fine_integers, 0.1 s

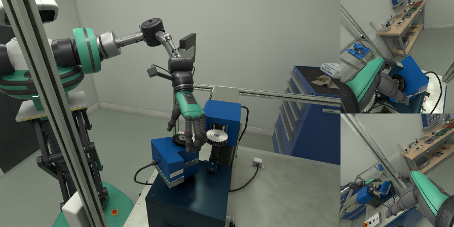R 439 -37 1373, -11 88 -47, 99 8 -7, 96, tips 15 -12 123, 21 106 124, 4 106 125, -13 107 122, -28 104 102. L 561 379 1144, 3 -27 -96, -100 -7 -1, 96, tips 15 12 123, 21 -105 124, 4 -106 125, -13 -107 122, -28 -104 102. Camera 963 162 1491, -79 37 -50, 43 90 -2
43851,-3702,137284,-14982,-15623,-8268,9600,1493,-1202,12307,2112,10563,12425,394,10631,12533,-1255,10666,12163,-2812,10436,10223,56118,37857,114403,21499,-20098,3141,9600,1513,1234,12296,2135,-10533,12425,420,-10626,12532,-1253,-10690,12155,-2813,-10440,10220

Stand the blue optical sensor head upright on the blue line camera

43920,-3678,137266,-14988,-15625,-8263,9600,1492,-1200,12307,2112,10562,12425,393,10631,12533,-1256,10666,12164,-2813,10435,10223,56238,37884,111565,21482,-20120,3166,9600,1544,1320,12300,2127,-10558,12478,414,-10606,12534,-1257,-10692,12153,-2816,-10436,10223
